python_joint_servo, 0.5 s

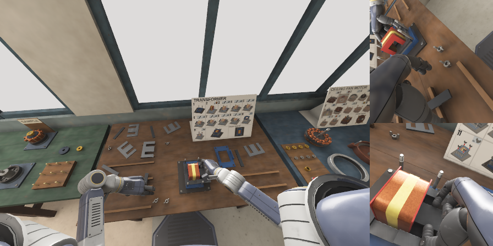R joints -67 -39 32 109 7 -35 51, 340 -128 835, 0 35 -94, 100 -1 0, 20, tips 16 22 107, 17 70 108, 6 45 62, -10 43 56, -22 42 51. L joints -20 -16 37 109 48 -101 -107, 269 193 859, 12 -1 -99, 9 100 0, 96, tips 15 12 123, 23 -106 124, 6 -106 125, -10 -40 66, -21 -39 60. Torso joints 679. Base. Camera 109 -9 1540, 65 -7 -76, -10 -99 0
right.servo_j([-1.169, -0.687, 0.556, 1.910, 0.124, -0.615, 0.895])
right.gripper.move(0.020)
right.move_thumb(0.016, 0.022, 0.107)
right.move_index(0.017, 0.070, 0.108)
right.move_middle(0.006, 0.045, 0.062)
right.move_ring(-0.010, 0.043, 0.056)
right.move_little(-0.022, 0.042, 0.051)
left.servo_j([-0.352, -0.288, 0.654, 1.896, 0.832, -1.766, -1.867])
left.gripper.move(0.096)
left.move_thumb(0.015, 0.012, 0.123)
left.move_index(0.023, -0.106, 0.124)
left.move_middle(0.006, -0.106, 0.125)
left.move_ring(-0.010, -0.040, 0.066)
left.move_little(-0.021, -0.039, 0.060)
torso.move(0.679)
base.move(0.000, 0.000, 0.000)

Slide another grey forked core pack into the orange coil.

right.servo_j([-1.151, -0.654, 0.529, 1.914, 0.087, -0.643, 0.905])
right.gripper.move(0.005)
right.move_thumb(0.017, 0.032, 0.103)
right.move_index(0.018, 0.061, 0.105)
left.move_index(0.023, -0.105, 0.125)
left.move_middle(0.007, -0.106, 0.125)
